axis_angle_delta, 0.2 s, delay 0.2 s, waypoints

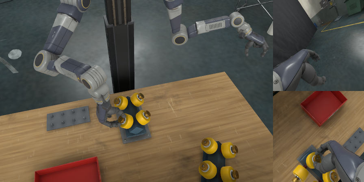R 525 -129 125, 0 70 -71, 21 -69 -69, 21, tips 15 28 124, 24 64 125, 6 65 126, -10 42 56, -22 42 51. L 266 698 80, 19 16 -97, -49 -84 -23, 62, tips 15 -8 124, 24 -85 125, 6 -85 125, -10 -40 67, -21 -39 59. Base. Camera 1009 -188 870, -63 16 -76, 26 97 0

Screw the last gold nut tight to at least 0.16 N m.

right position: 0.0 0.0 0.1; rotation: 0.42 -0.40 0.82 0.1; gripper: 3.5; thumb: 0.0 -0.8 0.0; index: 0.0 1.0 0.0; middle: 0.0 0.9 0.0; ring: 0.0 -0.1 0.2; little: 0.0 0.0 0.0
left position: 0.0 0.0 0.0; gripper: 6.1; thumb: 0.0 0.0 0.0; index: 0.0 0.1 0.0; middle: 0.0 0.0 0.0; ring: 0.0 0.0 0.0; little: 0.0 0.0 0.0
base: 0.0 0.0 0.0
